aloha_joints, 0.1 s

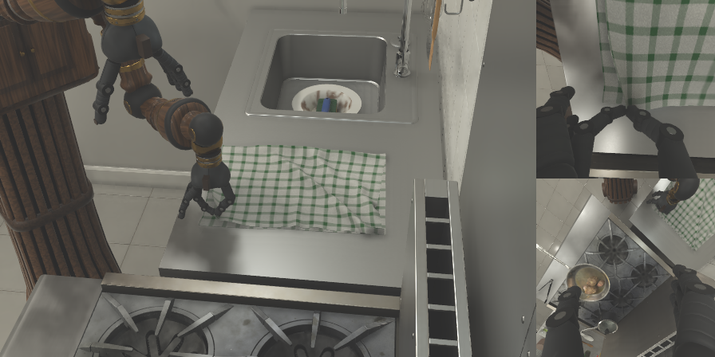R joints 110 -22 7 8 -115 -65, 666 29 583, 0 0 -100, 0 100 0, 126, tips 0 -75 145, 23 74 147, 0 74 147, -23 74 147. L joints 3 4 108 7 -109 -133, 461 250 59, 4 -3 -100, 71 70 0, 0, tips 0 9 143, 23 -78 145, 0 -6 144, -23 -77 145. Torso joints 938. Camera 1598 -367 1225, -63 43 -64, 59 80 -4
[0.057, 0.075, 1.879, 0.115, -1.898, -2.325, 0.00, 0.000, 0.009, 0.143, 0.023, -0.078, 0.145, 0.000, -0.006, 0.144, -0.023, -0.077, 0.145, 1.924, -0.388, 0.116, 0.145, -2.012, -1.143, 1.00, 0.000, -0.075, 0.145, 0.023, 0.074, 0.147, 0.000, 0.074, 0.147, -0.023, 0.074, 0.147, 0.938]

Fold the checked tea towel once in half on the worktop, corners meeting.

[0.053, 0.087, 1.894, 0.136, -1.900, -2.317, 0.00, 0.000, 0.000, 0.139, 0.023, -0.078, 0.145, 0.000, 0.007, 0.138, -0.023, -0.078, 0.145, 1.925, -0.388, 0.114, 0.146, -2.011, -1.143, 1.00, 0.000, -0.075, 0.145, 0.023, 0.074, 0.147, 0.000, 0.074, 0.147, -0.023, 0.074, 0.147, 0.938]
